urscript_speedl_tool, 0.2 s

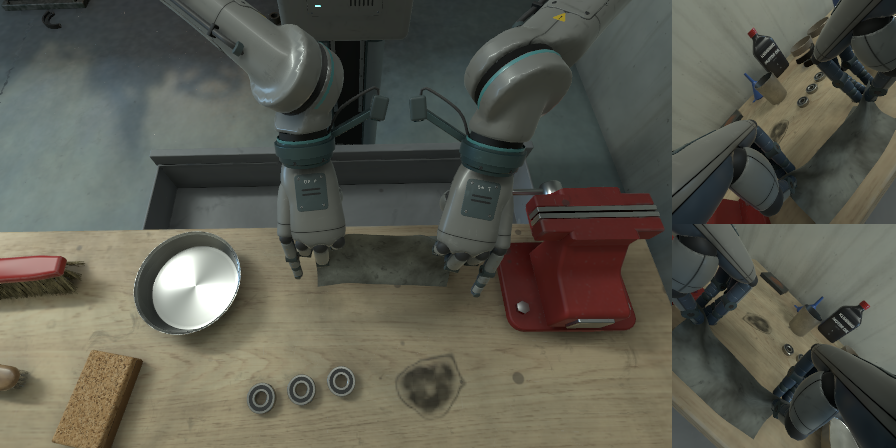R -26 464 194, -1 100 0, 10 0 -100, 0, tips 15 35 119, 21 48 119, 5 51 120, -12 48 120, -28 88 104. L 124 463 182, 1 100 0, 24 0 97, 0, tips 14 -35 120, 21 -48 119, 5 -49 121, -12 -48 120, -28 -99 100. Camera 1438, -3 90 43, 100 4 0

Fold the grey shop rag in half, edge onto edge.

speedl(in_tool([0.019, -0.174, -0.048, 0.03, 0.02, -0.07]), a=5) # right
rq_move(255) # right
set_thumb([0.000, 0.000, 0.000]) # right
set_index([0.000, 0.000, 0.000]) # right
set_middle([0.000, 0.000, 0.000]) # right
set_ring([0.000, 0.000, 0.000]) # right
set_little([0.000, -0.006, 0.002]) # right
speedl(in_tool([0.046, 0.180, -0.048, 0.01, 0.00, -0.10]), a=5) # left
rq_move(255) # left
set_thumb([0.000, 0.000, 0.000]) # left
set_index([0.000, 0.000, 0.000]) # left
set_middle([0.000, 0.000, 0.000]) # left
set_ring([0.000, 0.000, 0.000]) # left
set_little([0.000, 0.005, 0.005]) # left
